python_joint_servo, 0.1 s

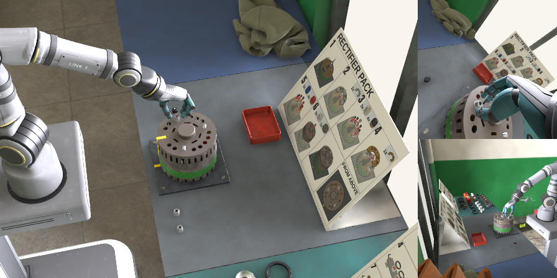R joints 26 -13 30 131 11 24 -5, 431 44 145, -1 0 -100, 100 2 -1, 21, tips 12 22 105, 20 56 105, 6 56 105. Torso joints 495. Base. Camera 315 -1001 1279, 12 64 -76, 98 -21 -2
arm.servo_j([0.457, -0.227, 0.516, 2.288, 0.189, 0.419, -0.086])
arm.gripper.move(0.021)
arm.move_thumb(0.012, 0.022, 0.105)
arm.move_index(0.020, 0.056, 0.105)
arm.move_middle(0.006, 0.056, 0.105)
torso.move(0.495)
base.move(0.000, 0.000, 0.000)

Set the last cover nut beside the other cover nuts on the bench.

arm.servo_j([0.880, -0.330, 1.031, 2.250, -0.135, 0.518, 0.701])
arm.move_thumb(0.012, 0.022, 0.104)
arm.move_middle(0.006, 0.057, 0.105)
